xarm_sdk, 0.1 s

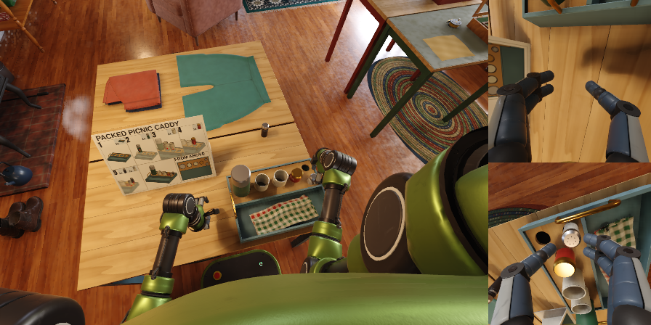R 404 -392 897, 0 0 -100, -98 20 0, 41, tips 0 -29 145, 12 29 146, -12 28 147. L 369 75 858, 45 -22 -87, -89 -4 -45, 48, tips 0 33 146, 12 -31 147, -12 -32 147. Base. Camera 93 -15 1744, 45 -11 -89, -23 -97 0
right.set_servo_cartesian([403.5, -392.1, 896.9, -179.8, 0.0, -101.8])
right.set_gripper_position(274)
right.move_thumb(0.0, -29.3, 145.2)
right.move_index(11.5, 28.7, 146.3)
right.move_middle(-11.5, 28.1, 146.8)
left.set_servo_cartesian([368.7, 75.5, 858.4, -152.6, -12.4, -93.5])
left.set_gripper_position(322)
left.move_thumb(0.0, 33.1, 145.7)
left.move_index(11.5, -31.5, 146.7)
left.move_middle(-11.5, -32.0, 146.7)
base.move(0.0, 0.0, 0.0)

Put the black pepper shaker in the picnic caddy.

right.set_servo_cartesian([453.9, -373.2, 918.8, -179.9, 0.0, -98.3])
right.set_gripper_position(279)
right.move_thumb(0.0, -29.5, 145.6)
right.move_index(11.5, 28.9, 146.2)
right.move_middle(-11.5, 28.4, 146.9)
left.set_servo_cartesian([368.9, 75.4, 858.3, -152.7, -12.4, -93.5])
left.move_thumb(0.0, 32.9, 145.7)
left.move_index(11.5, -31.6, 146.7)
left.move_middle(-11.5, -31.8, 147.0)
base.move(-0.1, -0.1, 0.0)
